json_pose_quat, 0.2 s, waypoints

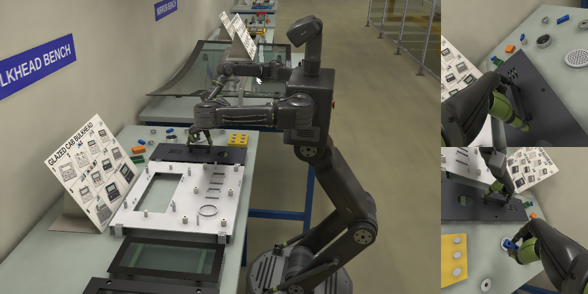R 488 -188 137, 0 0 -100, 52 85 0, 3, tips 16 34 124, 16 59 126, 6 45 62, -10 43 56, -22 42 51. L 486 22 66, 0 0 -100, -99 -14 0, 70, tips 15 12 123, 16 -101 125, 6 -45 63, -10 -43 56, -22 -42 51. Base. Camera -73 1574 846, 26 -86 -43, -96 -28 -1
{"right": {"position": [0.488, -0.188, 0.137], "rotation": [0.000, -0.270, -0.963, -0.001], "gripper": 0.003, "thumb": [0.016, 0.034, 0.124], "index": [0.016, 0.059, 0.126], "middle": [0.006, 0.045, 0.062], "ring": [-0.010, 0.043, 0.056], "little": [-0.022, 0.042, 0.051]}, "left": {"position": [0.486, 0.022, 0.066], "rotation": [0.000, -0.754, 0.657, -0.002], "gripper": 0.070, "thumb": [0.015, 0.012, 0.123], "index": [0.016, -0.101, 0.125], "middle": [0.006, -0.045, 0.063], "ring": [-0.010, -0.043, 0.056], "little": [-0.022, -0.042, 0.051]}, "base": [0.000, 0.000, 0.000]}

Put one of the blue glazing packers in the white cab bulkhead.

{"right": {"position": [0.490, -0.188, 0.139], "rotation": [0.000, -0.270, -0.963, 0.000], "gripper": 0.000, "thumb": [0.019, 0.060, 0.113], "index": [0.020, 0.033, 0.114], "little": [-0.021, 0.041, 0.051]}, "left": {"position": [0.487, 0.022, 0.066], "thumb": [0.015, 0.013, 0.123], "index": [0.016, -0.104, 0.124], "middle": [0.006, -0.044, 0.063], "ring": [-0.010, -0.042, 0.056]}}
